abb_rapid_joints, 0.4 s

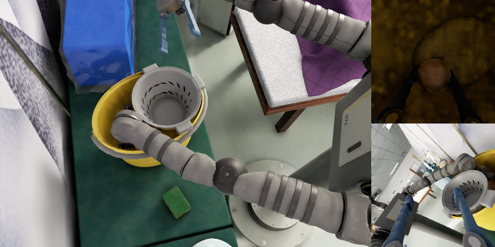R joints 91 15 -90 12 -78 158 -119, 634 -129 416, -39 91 -15, 72 20 -66, 112. L joints 77 0 -77 19 -130 91 -84, 737 106 60, 7 -10 -99, -96 -26 -4, 72. Camera 474 415 1127, 9 -38 -92, -96 -27 2
T_ROB_R: MoveAbsJ [91.3,15.1,-89.7,12.0,-77.7,157.8,-119.1], vmax, fine, tool0;
T_ROB_R: g_MoveTo 111.8;
T_ROB_L: MoveAbsJ [77.2,-0.4,-76.6,18.6,-129.7,91.2,-83.9], vmax, fine, tool0;
T_ROB_L: g_MoveTo 72.4;

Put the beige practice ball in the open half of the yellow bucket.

T_ROB_R: MoveAbsJ [91.4,14.9,-89.8,11.7,-77.9,158.3,-119.6], vmax, fine, tool0;
T_ROB_L: MoveAbsJ [77.1,-1.1,-76.7,17.5,-129.8,90.7,-84.1], vmax, fine, tool0;
T_ROB_L: g_MoveTo 91.3;
